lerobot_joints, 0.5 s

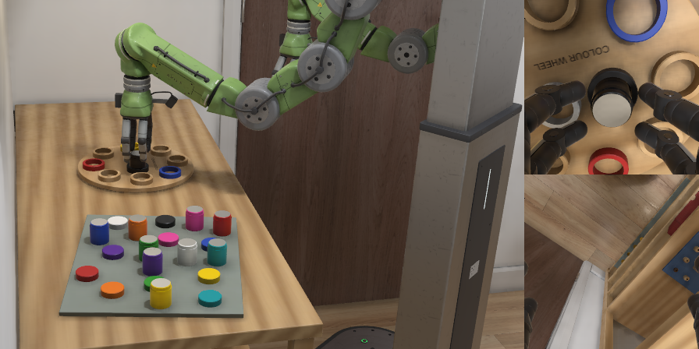R joints -17 -36 89 65 106 164 32, 410 -97 140, 0 0 -100, 0 100 0, 126, tips 18 -74 147, 18 74 147, -18 74 147, -18 -74 147. L joints 20 16 23 76 116 153 42, 529 356 62, 0 0 -100, -58 81 0, 41, tips 18 28 147, 18 -28 146, -18 -28 146, -18 28 146. Torso joints 682. Base. Camera -798 1706 802, 54 -75 -39, -80 -60 5
{"right_j1.pos": -16.9, "right_j2.pos": -36.3, "right_j3.pos": 89.4, "right_j4.pos": 65.0, "right_j5.pos": 105.6, "right_j6.pos": 164.1, "right_j7.pos": 32.5, "right_grip.pos": 100, "right_thumb_x.pos": 18.4, "right_thumb_y.pos": -73.8, "right_thumb_z.pos": 146.7, "right_index_x.pos": 18.4, "right_index_y.pos": 73.6, "right_index_z.pos": 146.7, "right_middle_x.pos": -18.4, "right_middle_y.pos": 73.6, "right_middle_z.pos": 146.7, "right_ring_x.pos": -18.4, "right_ring_y.pos": -73.6, "right_ring_z.pos": 146.7, "left_j1.pos": 19.5, "left_j2.pos": 16.5, "left_j3.pos": 22.6, "left_j4.pos": 75.8, "left_j5.pos": 115.6, "left_j6.pos": 153.3, "left_j7.pos": 41.7, "left_grip.pos": 32, "left_thumb_x.pos": 18.2, "left_thumb_y.pos": 28.4, "left_thumb_z.pos": 146.8, "left_index_x.pos": 18.4, "left_index_y.pos": -28.4, "left_index_z.pos": 146.4, "left_middle_x.pos": -18.4, "left_middle_y.pos": -28.2, "left_middle_z.pos": 146.4, "left_ring_x.pos": -18.4, "left_ring_y.pos": 28.3, "left_ring_z.pos": 146.5, "t1.pos": 681.6, "forward.pos": 0.0, "left.pos": 0.0, "turn_left.pos": 0.0}

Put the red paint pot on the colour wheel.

{"right_j1.pos": -17.0, "right_j2.pos": -36.5, "right_j3.pos": 89.5, "right_j4.pos": 65.1, "right_j5.pos": 105.5, "right_j6.pos": 164.2, "right_j7.pos": 32.5, "right_grip.pos": 100, "right_thumb_x.pos": 18.4, "right_thumb_y.pos": -73.8, "right_thumb_z.pos": 146.7, "right_index_x.pos": 18.4, "right_index_y.pos": 73.6, "right_index_z.pos": 146.7, "right_middle_x.pos": -18.4, "right_middle_y.pos": 73.6, "right_middle_z.pos": 146.7, "right_ring_x.pos": -18.4, "right_ring_y.pos": -73.6, "right_ring_z.pos": 146.7, "left_j1.pos": 23.7, "left_j2.pos": 7.9, "left_j3.pos": 37.4, "left_j4.pos": 73.2, "left_j5.pos": 105.4, "left_j6.pos": 164.5, "left_j7.pos": 29.1, "left_grip.pos": 31, "left_thumb_x.pos": 17.8, "left_thumb_y.pos": 28.2, "left_thumb_z.pos": 146.5, "left_index_x.pos": 18.4, "left_index_y.pos": -27.9, "left_index_z.pos": 146.3, "left_middle_x.pos": -18.4, "left_middle_y.pos": -27.7, "left_middle_z.pos": 146.3, "left_ring_x.pos": -18.4, "left_ring_y.pos": 27.8, "left_ring_z.pos": 146.4, "t1.pos": 681.6, "forward.pos": 0.0, "left.pos": 0.0, "turn_left.pos": 0.0}
